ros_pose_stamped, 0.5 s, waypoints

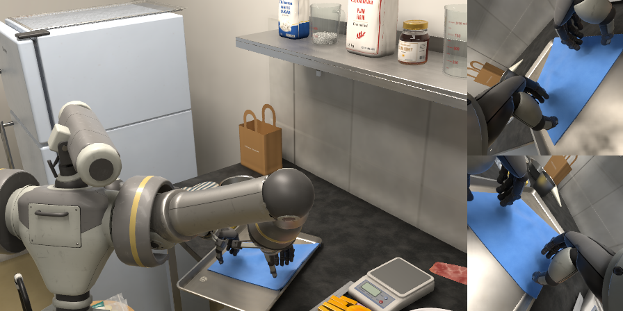R 371 -420 48, 2 -9 -100, 100 -8 2, 37, tips 12 15 104, 18 64 105, 3 64 105, -11 65 102, -23 66 92. L 405 -279 48, 7 6 -100, -85 52 -3, 36, tips 12 -15 104, 17 -64 105, 4 -64 105, -10 -64 102, -23 -66 91. Camera -757 -597 886, 89 22 -41, 21 -98 -5
right_pose: {position: {x: 0.3710, y: -0.4201, z: 0.0481}, orientation: {x: 0.735, y: 0.676, z: -0.024, w: 0.038}}
right_gripper: {position: 0.0365}
right_thumb: {thumb_x: 0.0124, thumb_y: 0.0149, thumb_z: 0.1044}
right_index: {index_x: 0.0176, index_y: 0.0640, index_z: 0.1054}
right_middle: {middle_x: 0.0035, middle_y: 0.0639, middle_z: 0.1053}
right_ring: {ring_x: -0.0105, ring_y: 0.0647, ring_z: 0.1020}
right_little: {little_x: -0.0234, little_y: 0.0660, little_z: 0.0921}
left_pose: {position: {x: 0.4049, y: -0.2794, z: 0.0483}, orientation: {x: -0.489, y: 0.871, z: 0.009, w: 0.044}}
left_gripper: {position: 0.0363}
left_thumb: {thumb_x: 0.0124, thumb_y: -0.0147, thumb_z: 0.1044}
left_index: {index_x: 0.0173, index_y: -0.0635, index_z: 0.1055}
left_middle: {middle_x: 0.0036, middle_y: -0.0637, middle_z: 0.1052}
left_ring: {ring_x: -0.0102, ring_y: -0.0644, ring_z: 0.1021}
left_little: {little_x: -0.0228, little_y: -0.0663, little_z: 0.0915}

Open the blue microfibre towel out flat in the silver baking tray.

right_pose: {position: {x: 0.3653, y: -0.4063, z: 0.0159}, orientation: {x: 0.704, y: 0.708, z: -0.022, w: 0.039}}
right_gripper: {position: 0.0369}
right_thumb: {thumb_x: 0.0125, thumb_y: 0.0146, thumb_z: 0.1045}
right_index: {index_x: 0.0176, index_y: 0.0644, index_z: 0.1053}
right_middle: {middle_x: 0.0035, middle_y: 0.0640, middle_z: 0.1053}
right_ring: {ring_x: -0.0105, ring_y: 0.0649, ring_z: 0.1019}
right_little: {little_x: -0.0226, little_y: 0.0665, little_z: 0.0920}
left_pose: {position: {x: 0.4069, y: -0.2626, z: 0.0160}, orientation: {x: -0.446, y: 0.894, z: 0.008, w: 0.044}}
left_gripper: {position: 0.0364}
left_thumb: {thumb_x: 0.0128, thumb_y: -0.0141, thumb_z: 0.1044}
left_index: {index_x: 0.0174, index_y: -0.0641, index_z: 0.1054}
left_middle: {middle_x: 0.0036, middle_y: -0.0641, middle_z: 0.1052}
left_ring: {ring_x: -0.0103, ring_y: -0.0646, ring_z: 0.1021}
left_little: {little_x: -0.0229, little_y: -0.0658, little_z: 0.0915}
